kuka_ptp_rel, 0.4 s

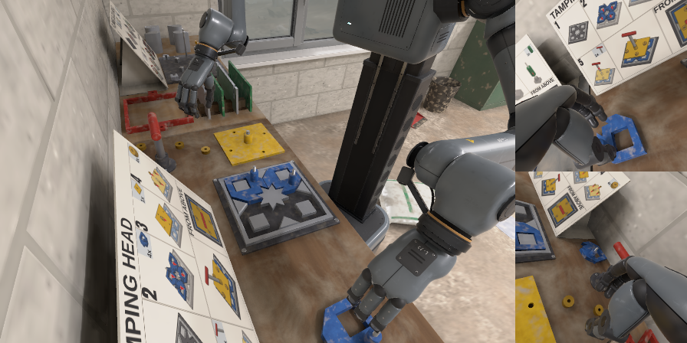R joints 43 88 -69 126 41 -39 58, 532 -252 914, 0 0 -100, 97 26 0, 44, tips 17 17 123, 26 77 124, 6 77 124, -15 77 121. L joints 16 47 -13 95 43 -63 13, 623 373 882, -1 -2 -100, -100 10 0, 38, tips 17 -20 124, 26 -74 125, 6 -75 125, -15 -74 121. Torso joints 677. Camera 906 402 1324, -51 -55 -66, -75 66 2

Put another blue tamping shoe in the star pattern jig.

R: GRIP(43.8)
L: PTP_REL {A1 2.88, A2 -0.85, A3 -0.65, A4 -7.31, A5 -2.47, A6 1.92, A7 1.28}
L: GRIP(38.4)
